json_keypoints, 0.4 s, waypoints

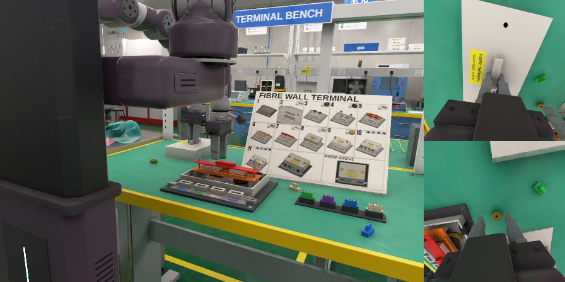R 447 -41 47, 0 0 -100, 100 -1 0, 46. L 563 133 56, 0 0 -100, -4 -100 0, 16. Base. Camera -455 -476 308, 87 45 -21, 46 -89 2
{"right": {"points": [446.9, -41.1, 167.0, 413.6, -40.7, 47.1, 479.4, -41.3, 46.9]}, "left": {"points": [562.6, 132.8, 176.2, 561.8, 114.9, 56.2, 563.3, 150.5, 56.1]}, "base": [0.0, 0.0, 0.000]}

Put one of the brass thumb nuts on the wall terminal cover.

{"right": {"points": [453.6, -49.0, 136.4, 420.5, -48.6, 16.5, 486.3, -49.2, 16.3]}, "left": {"points": [562.4, 132.8, 176.1, 562.1, 122.5, 56.1, 563.0, 142.5, 56.1]}, "base": [0.1, 0.0, 0.000]}
